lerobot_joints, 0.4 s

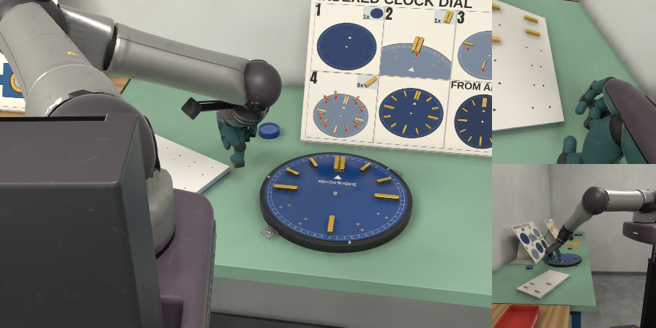R joints -26 91 -66 100 135 74 -107, 560 -104 48, 0 1 -100, 95 31 0, 19, tips 17 23 106, 17 71 108, 7 43 74, -10 40 64, -21 39 59. Torso joints 837. Base. Camera -539 -171 812, 82 3 -58, 2 -100 -2
{"j1.pos": -26.5, "j2.pos": 91.0, "j3.pos": -65.9, "j4.pos": 100.5, "j5.pos": 134.8, "j6.pos": 73.6, "j7.pos": -107.0, "grip.pos": 19, "thumb_x.pos": 17.3, "thumb_y.pos": 23.3, "thumb_z.pos": 106.1, "index_x.pos": 17.2, "index_y.pos": 70.9, "index_z.pos": 107.7, "middle_x.pos": 6.5, "middle_y.pos": 43.2, "middle_z.pos": 73.7, "ring_x.pos": -10.1, "ring_y.pos": 40.3, "ring_z.pos": 64.3, "little_x.pos": -21.5, "little_y.pos": 38.7, "little_z.pos": 59.3, "t1.pos": 836.5, "forward.pos": 0.0, "left.pos": 0.0, "turn_left.pos": 0.0}

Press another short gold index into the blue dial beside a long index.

{"j1.pos": -49.0, "j2.pos": 78.9, "j3.pos": -54.4, "j4.pos": 106.1, "j5.pos": 133.0, "j6.pos": 28.9, "j7.pos": -70.0, "grip.pos": 19, "thumb_x.pos": 17.4, "thumb_y.pos": 23.5, "thumb_z.pos": 106.5, "index_x.pos": 17.0, "index_y.pos": 70.4, "index_z.pos": 107.7, "middle_x.pos": 6.6, "middle_y.pos": 43.6, "middle_z.pos": 73.0, "ring_x.pos": -10.1, "ring_y.pos": 40.4, "ring_z.pos": 65.6, "little_x.pos": -20.8, "little_y.pos": 38.9, "little_z.pos": 58.6, "t1.pos": 835.6, "forward.pos": -0.1, "left.pos": 0.2, "turn_left.pos": 0.0}
